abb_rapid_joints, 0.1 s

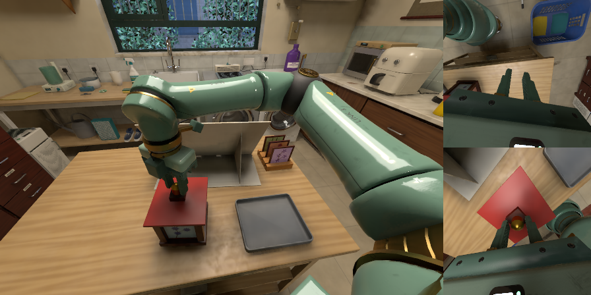R joints 112 27 -90 109 -115 111 105, 442 -74 190, 0 0 -100, -85 -53 0, 34. L joints 128 75 -88 125 164 -137 63, 371 332 275, 1 -1 -100, 68 74 0, 24. Torso joints 255. Base. Head -31 38. Camera 175 -44 502, 68 -40 -62, -51 -86 0
T_ROB_R: MoveAbsJ [112.2,26.7,-90.4,109.4,-115.3,110.8,104.6], vmax, fine, tool0;
T_ROB_R: g_MoveTo 33.9;
T_ROB_L: MoveAbsJ [128.2,75.2,-88.4,125.0,164.1,-137.1,62.9], vmax, fine, tool0;
T_ROB_L: g_MoveTo 23.6;
Set_torso [255.2];
Set_base [0.0,0.0,0.0];
Set_head [-30.9,38.1];

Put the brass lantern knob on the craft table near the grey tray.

T_ROB_R: MoveAbsJ [109.7,26.8,-87.6,109.4,-118.5,114.1,131.2], vmax, fine, tool0;
T_ROB_L: MoveAbsJ [128.2,75.1,-88.4,125.0,164.1,-137.1,63.0], vmax, fine, tool0;
Set_base [0.0,-0.1,0.0];
